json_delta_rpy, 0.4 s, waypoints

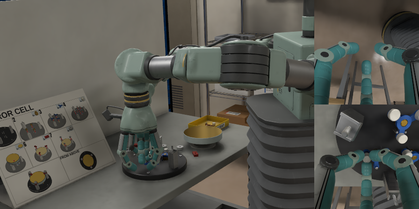R 538 -141 63, 0 0 -100, -95 -31 0, 10, tips 0 -13 146, 12 7 146, -11 7 146. L 534 264 210, 0 0 -100, 0 -100 0, 29, tips 0 23 146, 20 -11 147, -19 -11 147. Base. Camera 491 1294 647, 0 -96 -27, -100 2 -6

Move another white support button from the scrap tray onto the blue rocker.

{"right": {"position": {"x": -0.7, "y": 1.7, "z": -1.5}, "rotation": {"roll": -0.1, "pitch": -0.1, "yaw": 0.0}, "grip": 0.00, "thumb": {"thumb_x": 0.0, "thumb_y": 2.1, "thumb_z": -0.9}, "index": {"index_x": -4.4, "index_y": -2.3, "index_z": -2.2}, "middle": {"middle_x": 4.4, "middle_y": -2.6, "middle_z": -2.2}}, "left": {"position": {"x": -0.1, "y": 0.0, "z": 0.0}, "thumb": {"thumb_x": 0.0, "thumb_y": 0.2, "thumb_z": 0.1}, "index": {"index_x": 0.4, "index_y": -0.1, "index_z": 0.1}, "middle": {"middle_x": -0.3, "middle_y": -0.1, "middle_z": 0.1}}, "base": {"forward": -0.1, "left": -0.1, "turn_left": 0.0}}
